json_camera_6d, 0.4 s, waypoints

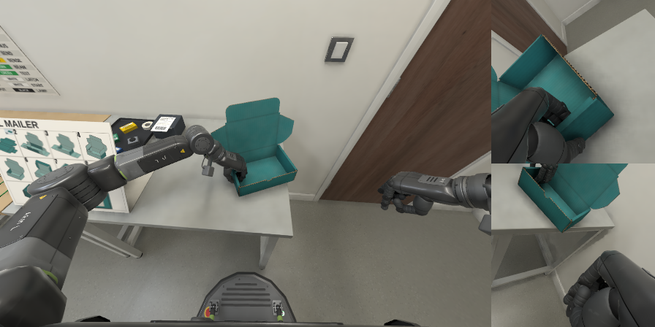R 371 112 431, 0 67 74, -57 -61 55, 0, tips 21 44 81, 17 48 124, 6 44 74, -10 40 67, -22 39 60. L -40 64 623, -6 68 73, -98 9 -17, 3, tips 16 -38 123, 19 -57 124, 3 -55 122, -12 -55 120, -27 -58 109. Base. Camera 1383, 0 -67 -75
{"right": {"position": [0.371, 0.112, 0.431], "rotation": [-0.823, 0.422, -0.380, -0.567, -0.614, 0.549], "gripper": 0.000, "thumb": [0.021, 0.044, 0.081], "index": [0.017, 0.048, 0.124], "middle": [0.006, 0.044, 0.074], "ring": [-0.010, 0.040, 0.067], "little": [-0.022, 0.039, 0.060]}, "left": {"position": [-0.040, 0.064, 0.623], "rotation": [0.183, 0.730, -0.658, -0.981, 0.094, -0.169], "gripper": 0.003, "thumb": [0.016, -0.038, 0.123], "index": [0.019, -0.057, 0.124], "middle": [0.003, -0.055, 0.122], "ring": [-0.012, -0.055, 0.120], "little": [-0.027, -0.058, 0.109]}, "base": [0.000, 0.000, 0.000]}

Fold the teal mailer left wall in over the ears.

{"right": {"position": [0.371, 0.112, 0.431], "rotation": [-0.823, 0.422, -0.379, -0.568, -0.615, 0.548], "gripper": 0.000, "thumb": [0.021, 0.044, 0.081], "index": [0.018, 0.047, 0.124], "middle": [0.006, 0.044, 0.075], "ring": [-0.010, 0.040, 0.066], "little": [-0.022, 0.039, 0.061]}, "left": {"position": [-0.054, 0.048, 0.638], "rotation": [0.051, 0.742, -0.669, -0.997, -0.006, -0.082], "gripper": 0.000, "thumb": [0.015, -0.063, 0.112], "index": [0.020, -0.044, 0.119], "middle": [0.005, -0.045, 0.116], "ring": [-0.012, -0.053, 0.120], "little": [-0.027, -0.058, 0.109]}, "base": [0.000, 0.000, 0.000]}
